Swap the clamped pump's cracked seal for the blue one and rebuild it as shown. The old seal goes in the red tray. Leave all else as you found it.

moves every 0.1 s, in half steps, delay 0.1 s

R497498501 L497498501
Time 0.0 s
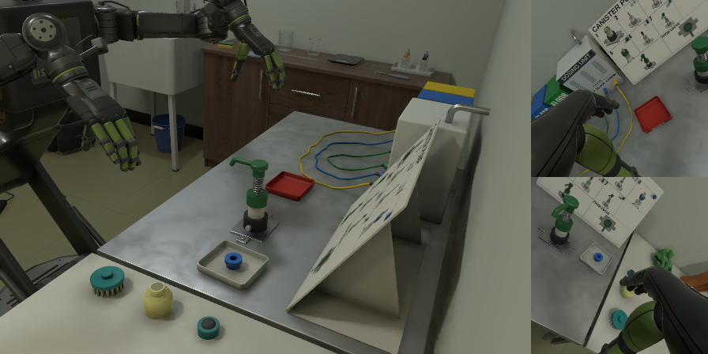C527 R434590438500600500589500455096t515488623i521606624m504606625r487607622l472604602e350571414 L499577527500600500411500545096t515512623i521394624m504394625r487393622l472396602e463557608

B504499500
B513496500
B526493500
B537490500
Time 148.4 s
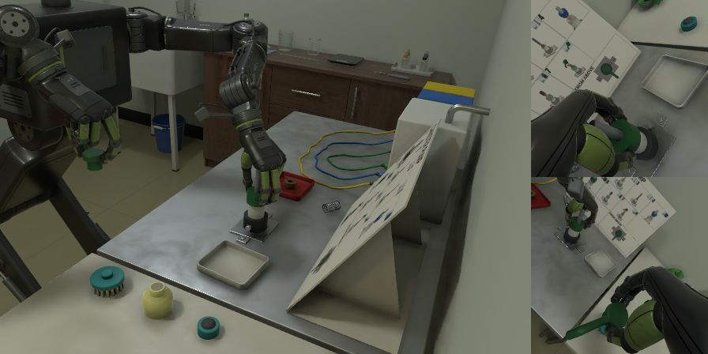C527 R431585428499600500598501479030t515523624i524567625m507569625r490543556l478542551e351562387 L504619459501600501450500586038t515480624i524427626m506427625r490458556l478459551e494556557

Rt503518496m499492497 L501496504499568502500
L501496503499568502500
L501496504500568500500
L501496504500570500500
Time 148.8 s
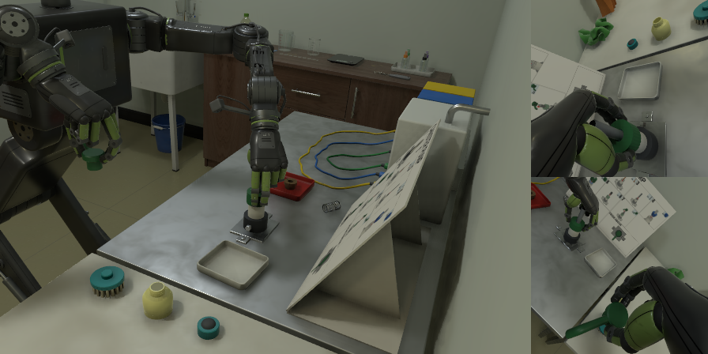C527 R431585428499600500598501479030t516523624i524567625m506569625r490543556l478542551e351562387 L504619459501600500501500600038t516480624i524427626m506427625r490458556l478459551e494562557

L501498504501572503500
L501496504501576503500
L501496504501578503500
L501496504499576502500
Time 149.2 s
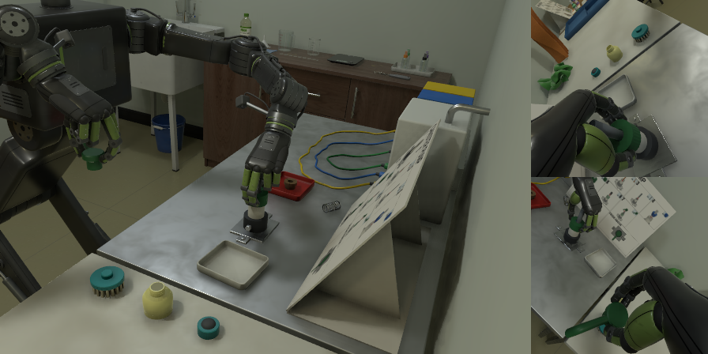C527 R431585428499600500598501479030t516523624i524567625m506569625r490543556l478542551e351562387 L504620459501600500554499584038t516480624i524427626m506427625r490458556l478459551e492568545

L499498504500562500500
L499498504502544501500t499478495r499499500
L501498504502524501500
L501498504502508501500
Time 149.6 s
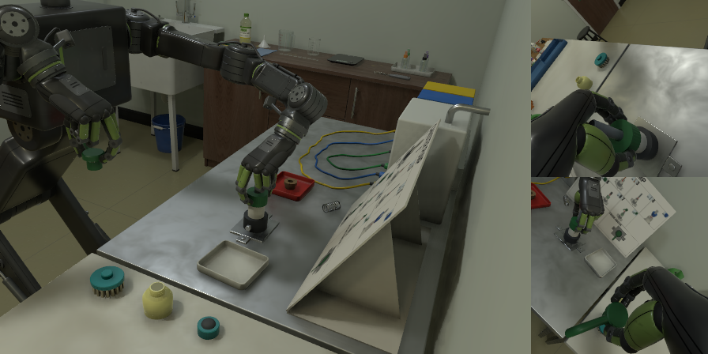C527 R431585428499600500598501479030t516523624i524567625m506569625r490543556l478542551e352563387 L504620459500600499583500556038t516480624i524427626m506427625r490458556l478459551e488568533

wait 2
Lt500487498i499508499m500507499
Lt500499500i500501500m500501500
Lt500502500i500498500m500498500
Lt500504500i500496500m500496500
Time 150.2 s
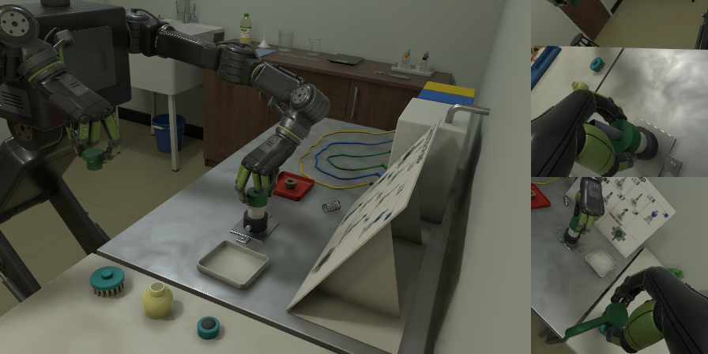C527 R431585428499600500598501479030t516523624i524567625m506569625r490543556l478542551e352563387 L504620459500600500584500554041t516481625i524426626m506425626r489457556l478458551e487568532

L499498504t500509500i500491500m500492500r500501502l500500501
Li499491499m500491499
Lt500504500i499495500m500495500r500502506l501502505
Li500499500m500499500r500501504l501501503
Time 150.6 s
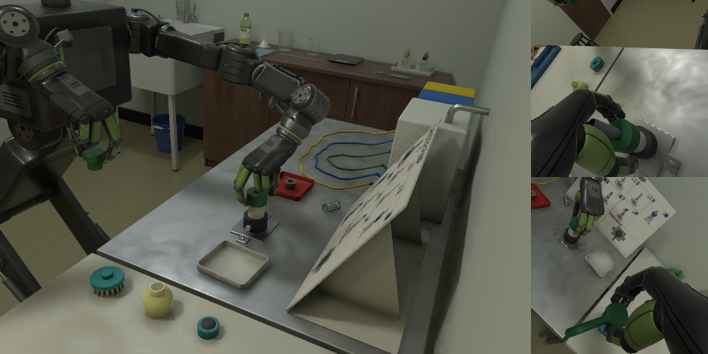C527 R431585428499600500598501479030t516523624i524567625m506569625r490543556l478542551e351562387 L504620460500600500584500555058t515489625i524416625m506416625r490459559l478459553e487568533

Li500501500
Lm500501500r500500502l501502503
Ll501502503
Lr500500502
Lr500500502l500500501
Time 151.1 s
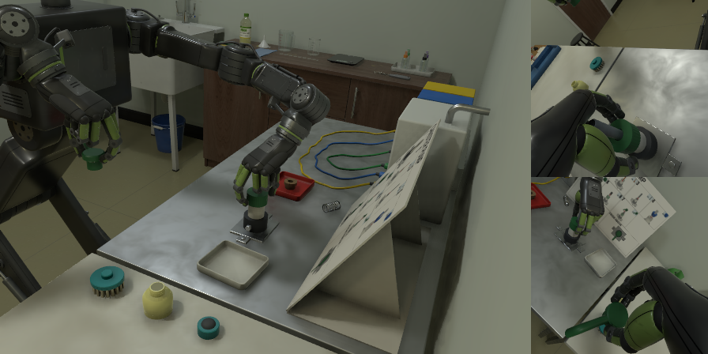C527 R431585428499600500598501479030t516523624i524567625m506569625r490543556l478542551e351562387 L504620460500600500584500555057t515489624i524417625m506417625r490459563l479462558e487568533

L499498504500494500500r500500502l500499501
L499498504500478500500r500500502e512498527
L499498504500456500500
L499496504498430499500l500500501e525498581
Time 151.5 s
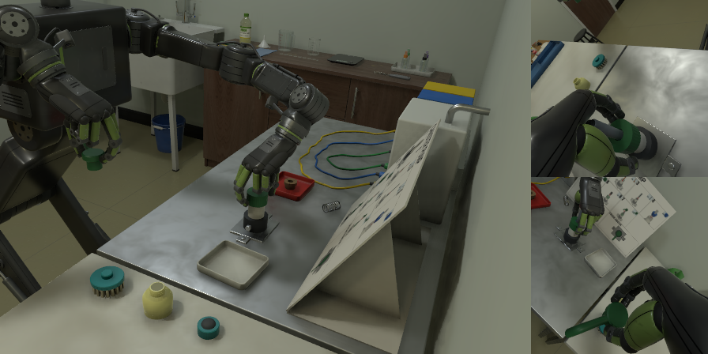C527 R431585428499600500598501479030t516523624i524567625m506569625r490543556l478542551e352563387 L504620460501600501573499568057t515489624i524417625m506417625r490460566l479461559e490568539

L499498504498414499500
Rt501518496 L497496503498412499500e515476573
L497496501498418499500e510452550
L498496499497426501500
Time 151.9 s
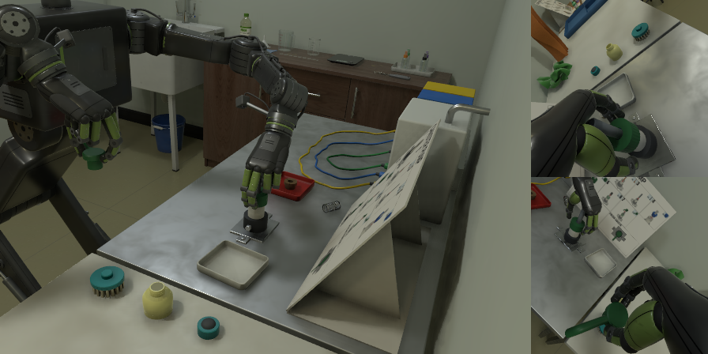C527 R431585428499600500598501479030t516523624i524567625m506569625r490543556l478542551e351563387 L504619460501600501525499597057t515489624i524417625m506417625r490460566l478461560e494562555

L497498501497432501500
L497498501499434502500
L499498504499434502500e499482496
L499496502500432500500
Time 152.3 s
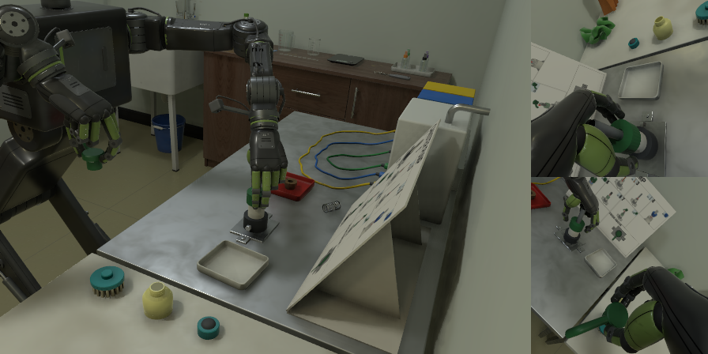C527 R431585428499600500598501479030t515523624i524567625m506569625r490543556l478542551e352563387 L504620460500600501474499596057t515489624i524417625m506417625r490460566l478461560e494554557

L501498503500426500500
L499498502500416500500
L499498502500408500500
L500496500501404498500
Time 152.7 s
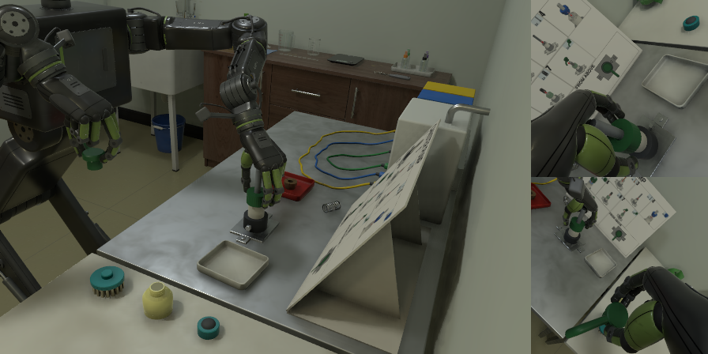C527 R431585428499600500598501479030t515523624i524567625m506569625r490543556l478542551e352563387 L504620460499600500424499565057t515489624i524417625m506417625r490460566l478461560e493554549

L500498500501404498500
L497498501500404500500e478506418
L497498503502404501500
L497498503502404501500
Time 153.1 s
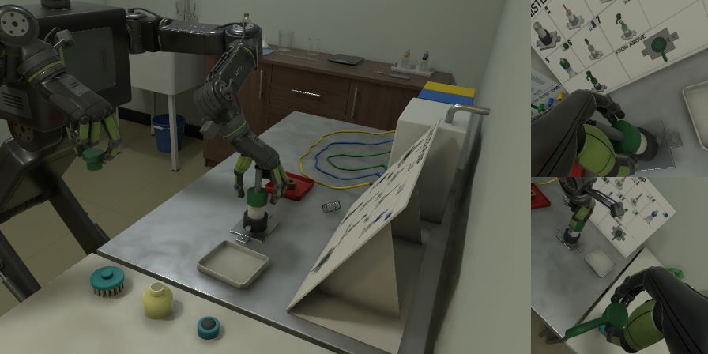C527 R431585428499600500598501479030t515523624i524567625m506569625r490543556l478542551e352563387 L504619459500600499401500489057t515489624i524417625m506417625r490460566l478461560e488556532

L497500503502404501500
L497500503502404501500e455522421
L497500503500418500500
L497498503500440500500
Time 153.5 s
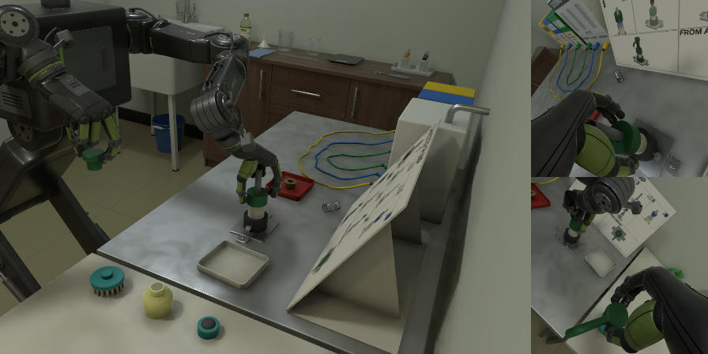C527 R431585428499600500598501479030t515523624i524567625m506569625r490543556l478542551e352563387 L504620459500600500426500433057t515489624i524417625m506417625r490460566l478461560e479561517

L499498504500464500500
L499500504500486500500
L499498504
hold
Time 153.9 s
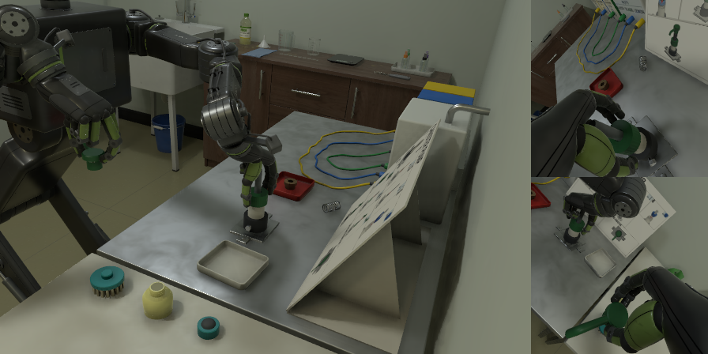C527 R431585428499600500598501479030t515523624i524567625m506569625r490543556l478542551e352563387 L504620459500600500443500418057t515489624i524417625m506417625r490460566l478461560e477562513

hold
hold
Lt500495500i500505500m500505500
hold
Li500505500m500505500
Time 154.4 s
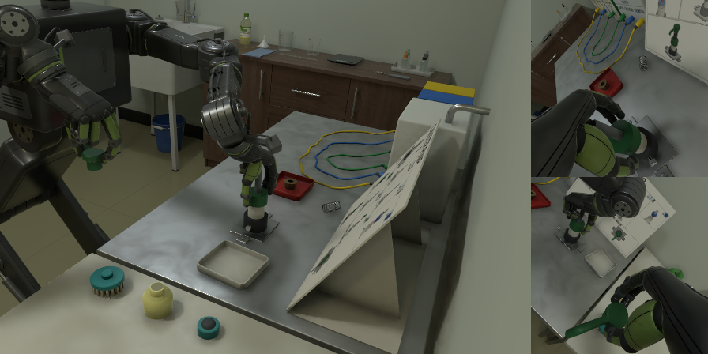C527 R431585428499600500598501479030t515523624i524567625m506569625r490543556l478542551e352563387 L504619459500600500443500418052t515487625i524420626m506420625r490460566l478461560e477562513

Lt499496500i500505500m500505500
Lt499496500i500505500m500505500
Lt500496500i500505500m500505500
Lt500501500i500506500m500505500
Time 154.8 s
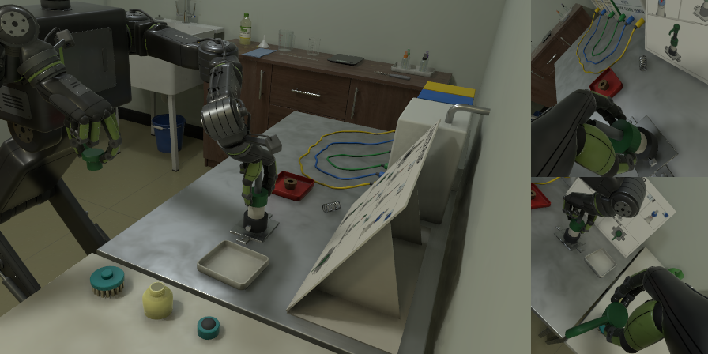C527 R431585428499600500598501479030t515523624i524567625m506569625r490543556l478542551e352563387 L504619459500600500443500418042t515483625i524426626m506426626r490460566l478461560e477562513

Lt500496499i500502499m500502499
Lt501486498i499506499m500505498r500500498l501500498
Lt502477495i499509498m500508497r500500497
Lt502476495i499511498m500510497l501499497
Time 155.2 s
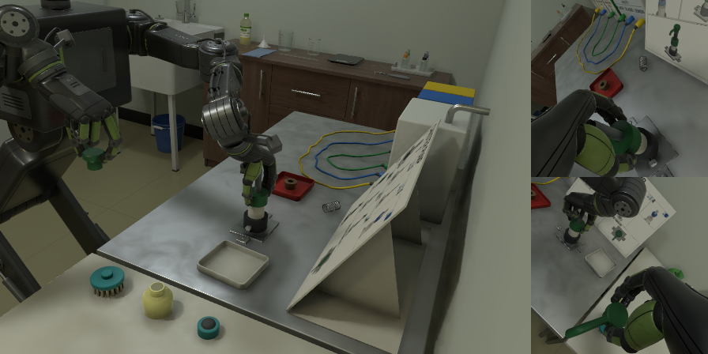C527 R431585428499600500598501479030t515523624i524567625m506569625r490543556l478542551e352563387 L504620459500600500443500418040t515482624i524427625m506427625r490460565l479461559e477562513

Lt502476494i499513497m500512496r500500497
Lr500500497l501500497
Ll500500498
Lr500500497l500500498
Ll500500498
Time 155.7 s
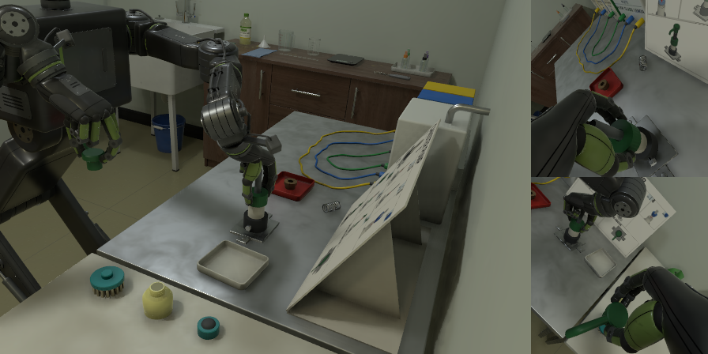C527 R431585428499600500598501479030t515523624i524567625m506569625r490543556l478542551e352563387 L504620459500600500443500418038t515481624i524427625m507427625r490460560l479460554e477562513

hold
Lr500499497l500499498
L501496503
hold
Lr500499499l500499499
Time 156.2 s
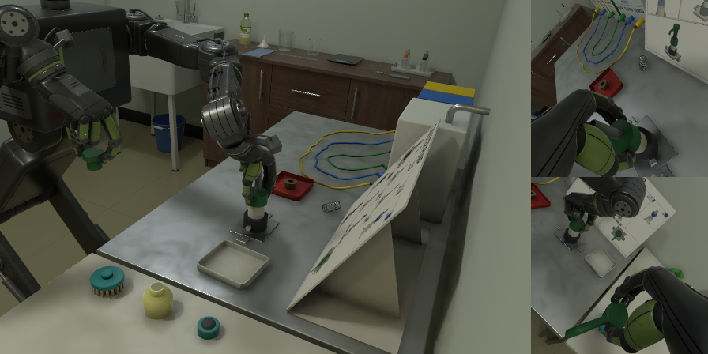C527 R431585428499600500598501479030t515523624i524567625m506569625r490543556l478542551e352563387 L504620459500600500443500418038t515481624i524427625m507427625r490458557l478459552e477562513

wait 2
L501496503500514500500r500499499
L501498503500534500500
L501498503500554500500e526482534
L501496503500570500500
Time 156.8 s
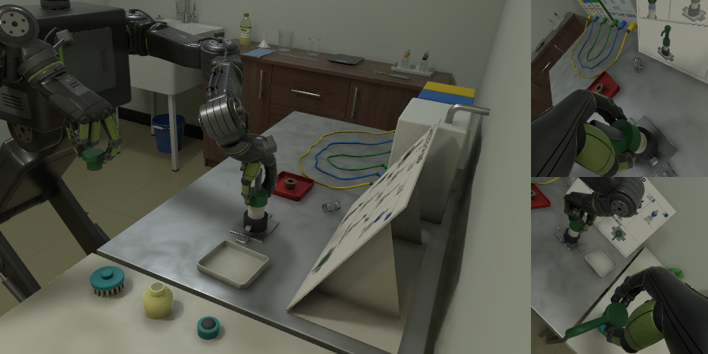C527 R431585428499600500598501479030t515523624i524567625m506569625r490543556l478542551e352564387 L504620459500600500429500429038t515481624i524428625m507427625r490457556l478459551e480561518

L501496503500576500500
L501498503500578500500
L501498503498578499500e529480563
L501498503498578499500
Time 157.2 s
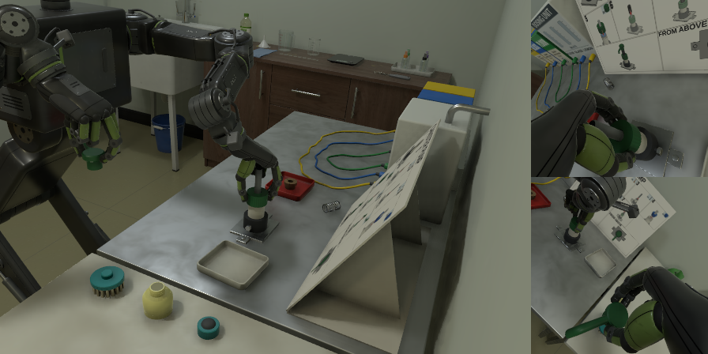C527 R431585428499600500598501479030t515523624i524567625m506569625r490543556l478542551e352563387 L504620459500600501402500478038t515481624i524428625m507428625r490457556l478459551e488557531

L501498503500580500500
L499498502500580500500e520492566
L499498502500578500500
L501496503500578500500
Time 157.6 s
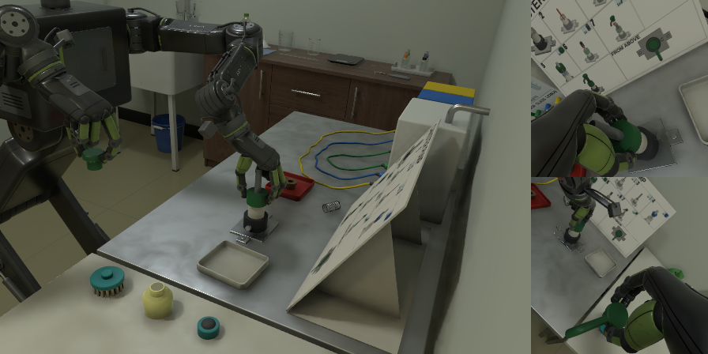C527 R431585428499600500598501479030t515523624i524567625m506569625r490543556l478542551e352563387 L504620459500600501407500537038t516481624i524428625m507428625r490457556l478459551e492555545

L499496502498578499500e509494560
L499496504498580499500
L499496504499580502500
L497496503499578502500e502494526
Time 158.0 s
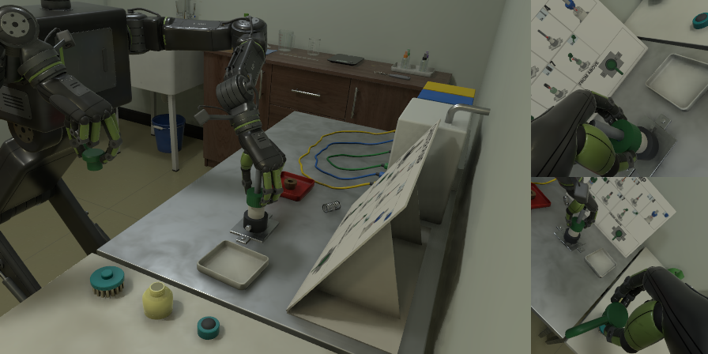C527 R431585428499600500598501479030t515523624i524567625m506569625r490543556l478542551e352563387 L504620459500600501443499582038t516481624i524427625m507428625r490457556l478459551e494554555

L497496503498572499500
L499496504498568499500
L499496504497568501500
L499496504499568502500
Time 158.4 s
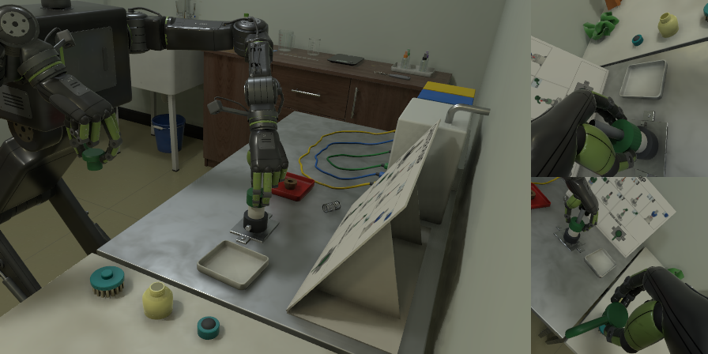C527 R431585428499600500598501479030t515523624i524567625m506569625r490543556l478542551e352563387 L504620459501600501494499600038t516481624i524427625m507428625r490457556l478459551e494558557

L499496504500572500500
L499496504500576500500
Rt500518496m501492498 L499496504499578502500
L499496504499578502500
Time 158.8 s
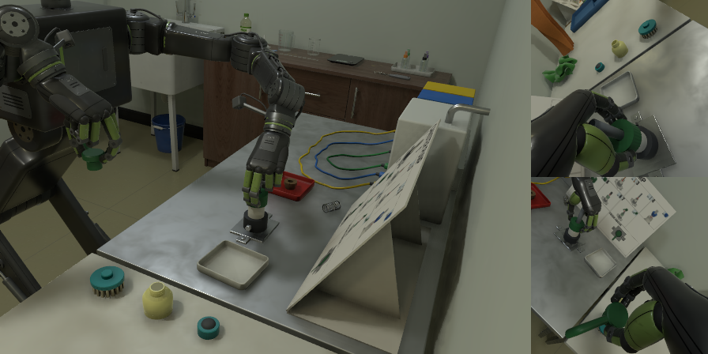C527 R431585428499600500598501479030t515523624i524567625m506569625r490543556l478542551e352563387 L504620459501600501547499588038t516480624i524427625m507428625r490457556l478459551e492567547

L498496506500570500500
L498496506500554500500t500480496i498512498m499510498
L499496504500534500500t500484497i499510498m500508498
L499496504500516500500t500482497i499511498m500509498
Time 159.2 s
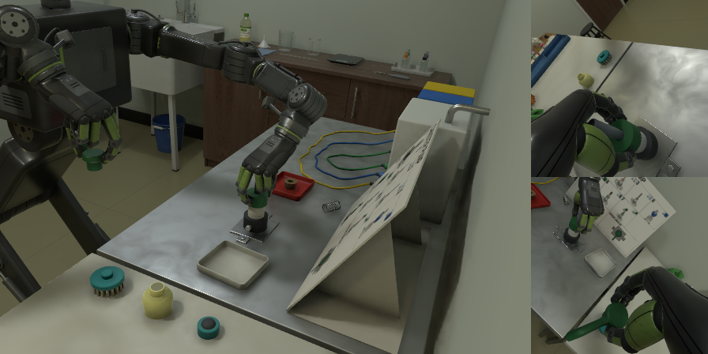C527 R431585428499600500598501479031t514523624i524567625m507569625r490543556l478542551e352563387 L504620459500600500582500558038t516480624i524427626m506427625r490457556l478459551e488568534

Rt503519496i498491498m499492497 Lt500483497
hold
Lt501481496i498512498m500511497
Lt501489498i499507499m500506498
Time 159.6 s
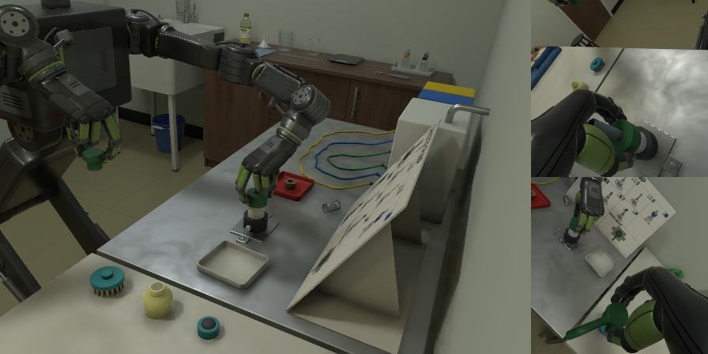C527 R431585428499600500598501479031t515523625i524568626m506569625r490543556l478542551e352563387 L504620459500600500584500554039t515480625i524427626m506427626r490457556l478459551e488568532

Lt500499500i500501500m500501500
Lt500502500i500498500m500498500
Lt500504500i500496500m500496500
Lt500508500i500491500m500491500r500501502l500500501
L499498504i500492499m500491499r500501504
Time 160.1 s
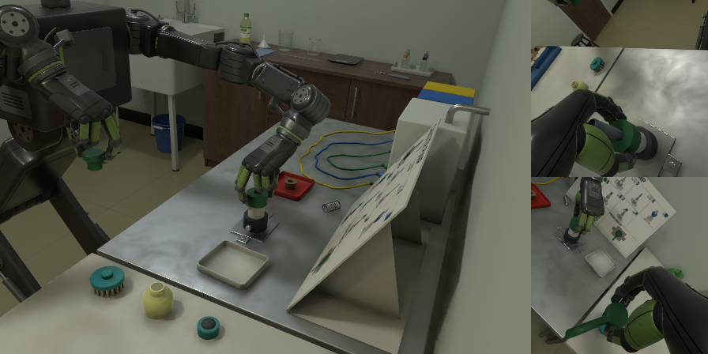C527 R431585428499600500598501479031t515523625i524568626m506569625r490543556l478542551e352563387 L504620460500600500584500555045t515484625i524423626m506423626r490457556l478459551e488567532

Lt500504500i500496500m500495500l501502505
Lm500499500r500501506l500501503
Li500501500m500501500l501502505
Lr500500503l501501504
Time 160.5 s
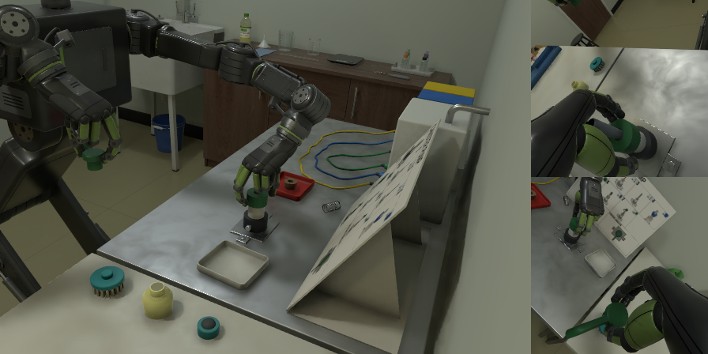C527 R431585428499600500598501479031t515523625i524568626m506569625r490543556l478542551e352563387 L504620460500600500584500555057t515489625i524417626m506417626r490459562l478460555e488567533

Lr500500502l501501503
Lr500500502l500500502
hold
Lr500501501
hold
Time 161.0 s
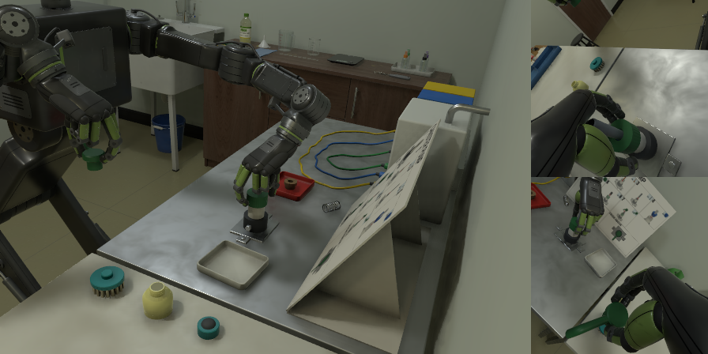C527 R431585428499600500598501479031t515523625i524568626m506569625r490543556l478542551e352563387 L504620460500600500584500555057t515489625i524418625m506417625r490460566l479461559e488567533

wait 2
L497498501501484498500
L497500501501464498500e516500546
L501500504500438500500
L501498504498418499500e524488591
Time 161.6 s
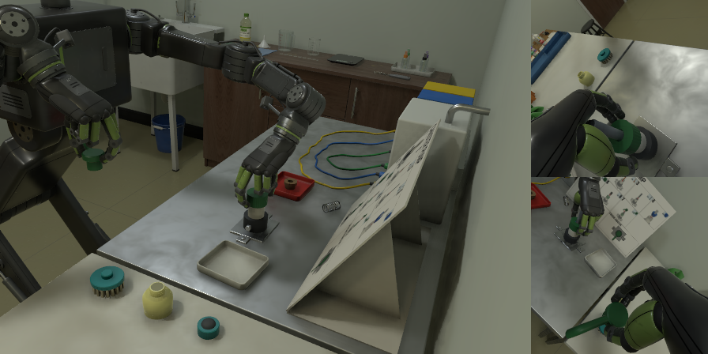C527 R431585428499600500598501479031t515523625i524568626m506569625r490543556l478542551e352563387 L504620459501600501566499575057t515489625i524418625m506417625r490460566l479461559e491567542

L497498503498412499500
L495496502497416501500e511462559
L497494501497424501500
L499496502498430499500
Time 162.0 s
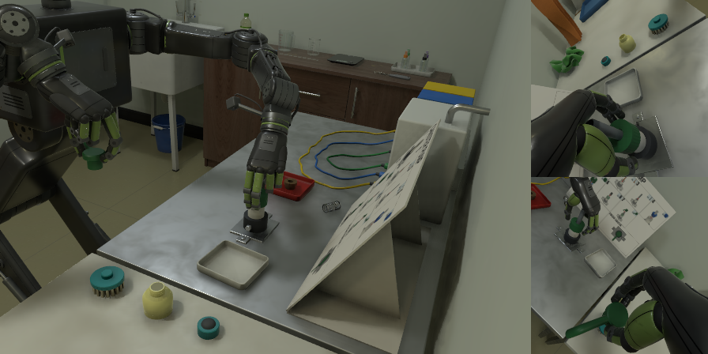C527 R431585428499600500598501479031t515523625i524568626m506569625r490543556l478542551e351563387 L504620460500600501509499600057t515489625i524418625m506417625r490460566l479461559e494560556

L499500504500434500500
L499498504499434502500e499478502
L497498501497432501500e501512498
L499498502498430499500
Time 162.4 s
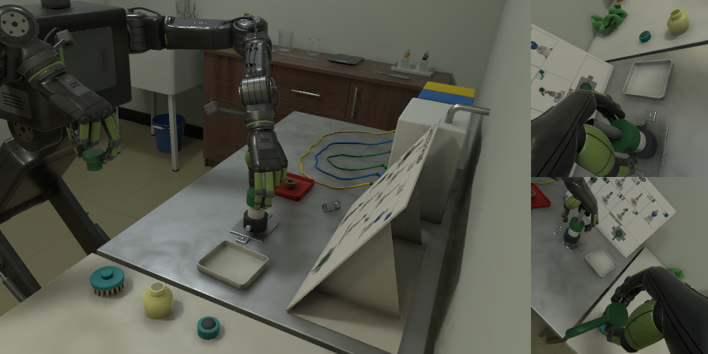C527 R431585428499600500598501479031t515523625i524568626m506569625r490543556l478542551e352563387 L503620460500600500460500592057t515489625i524418625m506417625r490460566l479461559e494556557

L501498503500420500500
L499498502500410500500
L498498499501404498500
L500496500501402498500e484502418
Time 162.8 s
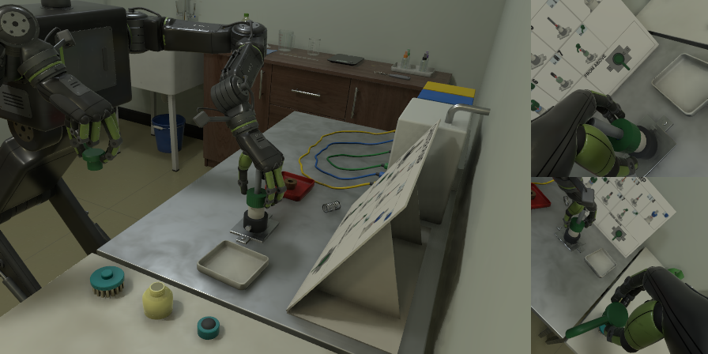C527 R431585428499600500598501479031t515523625i524568626m506569625r490543556l478542551e352563387 L504620459500600500408500540057t515489625i524418625m506417625r490460566l479461559e493557547

L499498502500402500500
L499498502502402501500
L499498502502402501500e466512410
L499498504502404501500
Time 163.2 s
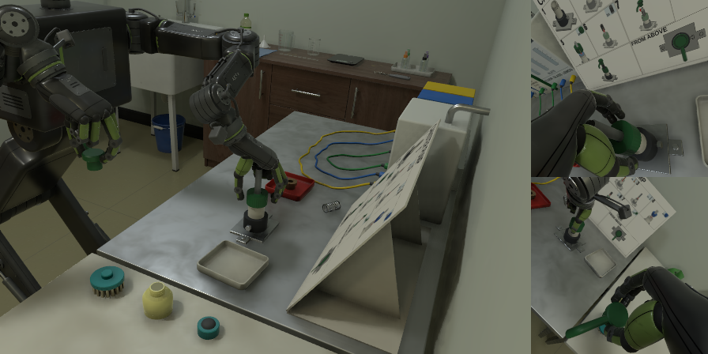C527 R431585428499600500598501479031t515523625i524568626m506569625r490543556l478542551e352563387 L504620459500600500403500476057t515489625i524418625m506417625r490460566l479461559e487559529

L497498503502424501500
L495500502500450500500
L499498504500474500500
L499498504
